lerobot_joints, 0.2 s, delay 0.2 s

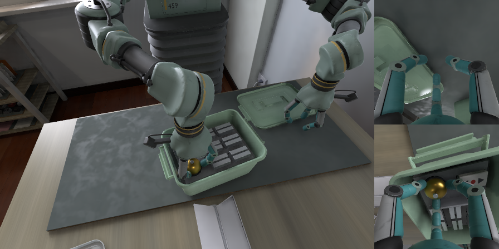R joints 89 5 -101 48 -114 96 45, 639 -53 107, 2 -1 -100, -86 51 -2, 42, tips 0 -31 146, 25 13 146, -24 13 146. L joints 68 52 -76 93 -137 105 18, 510 328 57, 0 0 -100, 98 18 0, 43, tips 0 28 147, 26 -15 147, -26 -15 147. Torso joints 328. Base. Camera 877 -65 554, -64 2 -76, 12 99 -7
{"right_j1.pos": 88.7, "right_j2.pos": 4.8, "right_j3.pos": -101.3, "right_j4.pos": 48.0, "right_j5.pos": -113.6, "right_j6.pos": 95.6, "right_j7.pos": 44.8, "right_grip.pos": 29, "right_thumb_x.pos": 0.0, "right_thumb_y.pos": -31.1, "right_thumb_z.pos": 146.3, "right_index_x.pos": 24.8, "right_index_y.pos": 13.3, "right_index_z.pos": 145.9, "right_middle_x.pos": -24.4, "right_middle_y.pos": 13.1, "right_middle_z.pos": 146.0, "left_j1.pos": 68.0, "left_j2.pos": 51.6, "left_j3.pos": -76.0, "left_j4.pos": 93.4, "left_j5.pos": -137.1, "left_j6.pos": 105.4, "left_j7.pos": 17.5, "left_grip.pos": 30, "left_thumb_x.pos": 0.0, "left_thumb_y.pos": 28.4, "left_thumb_z.pos": 146.9, "left_index_x.pos": 25.7, "left_index_y.pos": -14.6, "left_index_z.pos": 147.1, "left_middle_x.pos": -25.9, "left_middle_y.pos": -15.2, "left_middle_z.pos": 147.1, "t1.pos": 328.4, "forward.pos": 0.0, "left.pos": 0.0, "turn_left.pos": 0.0}

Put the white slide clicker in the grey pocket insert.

{"right_j1.pos": 88.7, "right_j2.pos": 4.8, "right_j3.pos": -101.3, "right_j4.pos": 48.0, "right_j5.pos": -113.6, "right_j6.pos": 95.7, "right_j7.pos": 44.8, "right_grip.pos": 32, "right_thumb_x.pos": 0.0, "right_thumb_y.pos": -31.9, "right_thumb_z.pos": 146.2, "right_index_x.pos": 25.9, "right_index_y.pos": 13.7, "right_index_z.pos": 145.9, "right_middle_x.pos": -25.1, "right_middle_y.pos": 13.6, "right_middle_z.pos": 145.9, "left_j1.pos": 68.0, "left_j2.pos": 51.6, "left_j3.pos": -76.0, "left_j4.pos": 93.4, "left_j5.pos": -137.1, "left_j6.pos": 105.4, "left_j7.pos": 17.5, "left_grip.pos": 30, "left_thumb_x.pos": 0.0, "left_thumb_y.pos": 28.4, "left_thumb_z.pos": 146.9, "left_index_x.pos": 24.9, "left_index_y.pos": -14.7, "left_index_z.pos": 146.9, "left_middle_x.pos": -26.5, "left_middle_y.pos": -14.5, "left_middle_z.pos": 147.7, "t1.pos": 328.4, "forward.pos": 0.0, "left.pos": 0.0, "turn_left.pos": 0.0}
